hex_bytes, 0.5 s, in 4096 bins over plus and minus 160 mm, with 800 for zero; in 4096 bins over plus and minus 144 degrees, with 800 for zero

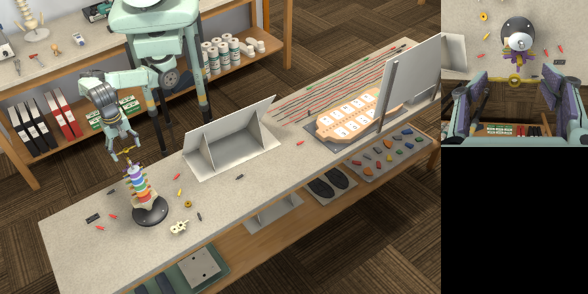R -448 949 959, 1 100 1, -83 1 -56, 82. Base. Camera 2039, -8 71 70, 99 11 0

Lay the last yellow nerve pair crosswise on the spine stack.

7E98538268038047EE57C800800800
